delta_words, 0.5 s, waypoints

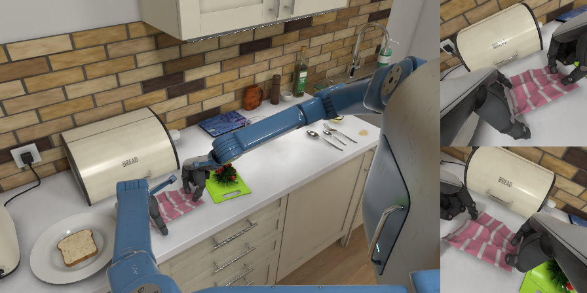R -119 833 878, -18 97 -18, -60 4 80, 14, tips 22 42 177, 22 94 177, 9 61 103, -14 58 92, -30 56 83. L -241 831 762, 23 97 10, 60 -6 -80, 87, tips 21 7 177, 21 -140 178, 9 -62 106, -14 -57 94, -31 -56 84. Camera 1765, -1 58 82, 100 2 0

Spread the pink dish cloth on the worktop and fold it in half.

R right 1 near 1 tipaway 0 open 1t500501500i500500500m500500500r500500500l501500499 L right 5 down 1 near 6 tipaway 0 open 1t500500500i500500500m500500500r499500500l500500500
